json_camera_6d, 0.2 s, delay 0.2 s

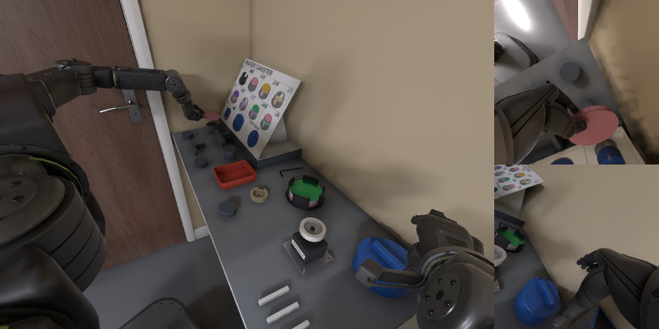R 257 132 343, 24 53 81, 50 -79 36, 81, tips 13 -10 103, 18 89 104, 3 90 105, -11 90 102, -24 88 86. L -205 -223 997, 67 6 74, 36 -90 -25, 1, tips 12 -28 104, 13 -48 105, 5 -37 56, -8 -33 51, -18 -33 46. Base. Camera 1352, -1 -81 -58
{"right": {"position": [0.257, 0.132, 0.343], "rotation": [-0.834, -0.316, 0.452, 0.496, -0.789, 0.364], "gripper": 0.081, "thumb": [0.013, -0.010, 0.103], "index": [0.018, 0.089, 0.104], "middle": [0.003, 0.090, 0.105], "ring": [-0.011, 0.090, 0.102], "little": [-0.024, 0.088, 0.086]}, "left": {"position": [-0.205, -0.223, 0.997], "rotation": [-0.651, -0.440, 0.618, 0.364, -0.896, -0.255], "gripper": 0.001, "thumb": [0.012, -0.028, 0.104], "index": [0.013, -0.048, 0.105], "middle": [0.005, -0.037, 0.056], "ring": [-0.008, -0.033, 0.051], "little": [-0.018, -0.033, 0.046]}, "base": [0.000, 0.000, 0.000]}

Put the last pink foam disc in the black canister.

{"right": {"position": [0.257, 0.132, 0.343], "rotation": [-0.834, -0.316, 0.452, 0.496, -0.789, 0.364], "gripper": 0.081, "thumb": [0.013, -0.010, 0.103], "index": [0.018, 0.089, 0.104], "middle": [0.003, 0.089, 0.105], "ring": [-0.011, 0.090, 0.102], "little": [-0.024, 0.088, 0.086]}, "left": {"position": [-0.182, -0.215, 0.925], "rotation": [-0.591, -0.471, 0.655, 0.403, -0.876, -0.266], "gripper": 0.000, "thumb": [0.014, -0.038, 0.102], "index": [0.014, -0.041, 0.102], "middle": [0.005, -0.037, 0.054], "ring": [-0.008, -0.034, 0.048], "little": [-0.018, -0.034, 0.044]}, "base": [0.000, 0.000, 0.000]}
